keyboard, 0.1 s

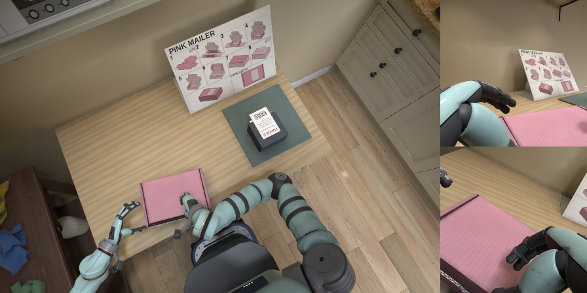R -124 954 41, -27 94 -22, -27 15 95, 34, tips 12 16 105, 18 63 106, 3 63 105. L -278 951 16, 72 55 41, 26 34 -91, 73, tips 13 3 105, 18 -82 106, 4 -82 105. Base. Camera 1940, 0 96 27, 100 0 0

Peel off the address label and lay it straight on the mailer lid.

R> r1 L> x1
